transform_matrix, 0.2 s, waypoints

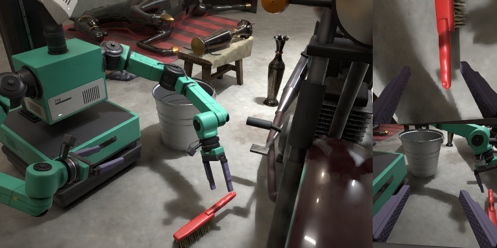R 411 -108 321, -17 93 -33, 99 15 -7, 80. L 631 174 128, 49 -19 -85, -85 13 -52, 80. Camera 1084 -552 921, -54 65 -54, 76 64 0
right matrix: 0.013 0.986 -0.168 0.411 0.332 0.154 0.930 -0.108 0.943 -0.068 -0.326 0.321; gripper: 0.080
left matrix: -0.205 -0.847 0.490 0.631 -0.974 0.127 -0.188 0.174 0.097 -0.516 -0.851 0.128; gripper: 0.080

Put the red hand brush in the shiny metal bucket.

right matrix: 0.012 0.986 -0.168 0.411 0.333 0.154 0.930 -0.108 0.943 -0.067 -0.326 0.321
left matrix: -0.205 -0.846 0.492 0.639 -0.974 0.127 -0.188 0.167 0.096 -0.518 -0.850 0.096
